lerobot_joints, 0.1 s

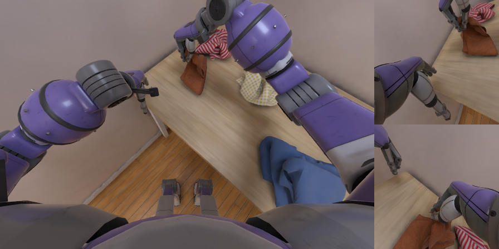R joints 75 20 -47 92 52 -76 -4, 551 5 925, 0 0 -100, 60 80 0, 0, tips 15 37 125, 21 49 125, 2 47 126, -12 47 122. L joints 49 45 -45 140 17 -100 65, 402 148 898, 0 0 -100, -99 -12 0, 96, tips 15 11 123, 21 -104 125, 4 -104 126, -12 -105 122. Torso joints 440. Base. Head 0 69. Camera 139 0 1297, 36 0 -93, 0 -100 0
{"right_j1.pos": 74.7, "right_j2.pos": 19.8, "right_j3.pos": -46.6, "right_j4.pos": 92.0, "right_j5.pos": 52.4, "right_j6.pos": -75.9, "right_j7.pos": -4.0, "right_grip.pos": 0, "right_thumb_x.pos": 14.6, "right_thumb_y.pos": 37.2, "right_thumb_z.pos": 125.1, "right_index_x.pos": 21.3, "right_index_y.pos": 49.2, "right_index_z.pos": 125.3, "right_middle_x.pos": 2.1, "right_middle_y.pos": 47.4, "right_middle_z.pos": 125.8, "right_ring_x.pos": -12.2, "right_ring_y.pos": 47.4, "right_ring_z.pos": 122.0, "left_j1.pos": 49.3, "left_j2.pos": 44.6, "left_j3.pos": -45.3, "left_j4.pos": 139.6, "left_j5.pos": 17.2, "left_j6.pos": -100.1, "left_j7.pos": 65.5, "left_grip.pos": 100, "left_thumb_x.pos": 14.8, "left_thumb_y.pos": 10.6, "left_thumb_z.pos": 123.5, "left_index_x.pos": 21.2, "left_index_y.pos": -103.8, "left_index_z.pos": 124.9, "left_middle_x.pos": 4.1, "left_middle_y.pos": -104.4, "left_middle_z.pos": 125.7, "left_ring_x.pos": -12.3, "left_ring_y.pos": -105.1, "left_ring_z.pos": 121.8, "t1.pos": 440.1, "forward.pos": 0.0, "left.pos": 0.0, "turn_left.pos": 0.0, "pan.pos": 0.0, "tilt.pos": 68.7}

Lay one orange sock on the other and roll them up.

{"right_j1.pos": 75.3, "right_j2.pos": 19.7, "right_j3.pos": -46.3, "right_j4.pos": 87.2, "right_j5.pos": 55.1, "right_j6.pos": -73.9, "right_j7.pos": -10.0, "right_grip.pos": 0, "right_thumb_x.pos": 18.8, "right_thumb_y.pos": 68.8, "right_thumb_z.pos": 110.8, "right_index_x.pos": 19.0, "right_index_y.pos": 31.0, "right_index_z.pos": 117.2, "right_middle_x.pos": 4.7, "right_middle_y.pos": 38.3, "right_middle_z.pos": 120.6, "right_ring_x.pos": -12.2, "right_ring_y.pos": 47.4, "right_ring_z.pos": 122.0, "left_j1.pos": 51.0, "left_j2.pos": 42.0, "left_j3.pos": -46.2, "left_j4.pos": 139.3, "left_j5.pos": 16.7, "left_j6.pos": -102.7, "left_j7.pos": 65.3, "left_grip.pos": 100, "left_thumb_x.pos": 14.8, "left_thumb_y.pos": 10.8, "left_thumb_z.pos": 123.8, "left_index_x.pos": 21.2, "left_index_y.pos": -103.9, "left_index_z.pos": 124.9, "left_middle_x.pos": 4.1, "left_middle_y.pos": -104.6, "left_middle_z.pos": 125.6, "left_ring_x.pos": -12.3, "left_ring_y.pos": -105.3, "left_ring_z.pos": 121.7, "t1.pos": 440.1, "forward.pos": -0.1, "left.pos": 0.2, "turn_left.pos": 0.0, "pan.pos": 0.0, "tilt.pos": 68.6}
